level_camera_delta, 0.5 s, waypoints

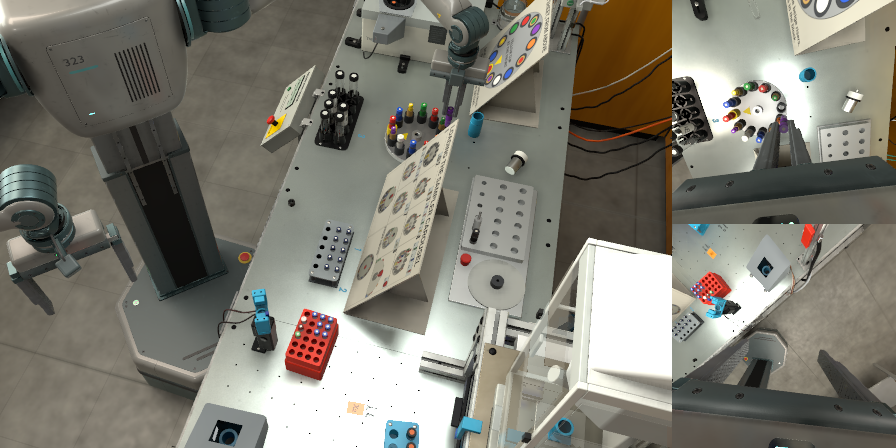R -412 949 505, 0 100 0, -90 0 -44, 128. L 284 1193 1142, -1 100 0, 96 1 -27, 15. Base. Camera 2254, 0 83 56, 100 0 0

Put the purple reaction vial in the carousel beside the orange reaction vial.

R501500499 L495514516501500500485 B500500500
